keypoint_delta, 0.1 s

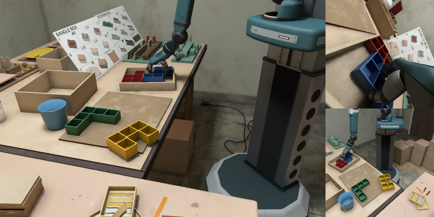R -36 518 1289, 3 95 30, -100 2 3, 42, tips 15 18 124, 22 75 125, 4 76 125. Base. Camera 555, -1 49 87, 100 3 0

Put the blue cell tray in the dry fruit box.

R500503499484501501514500500t504541485i499472492m500484495 B500500500
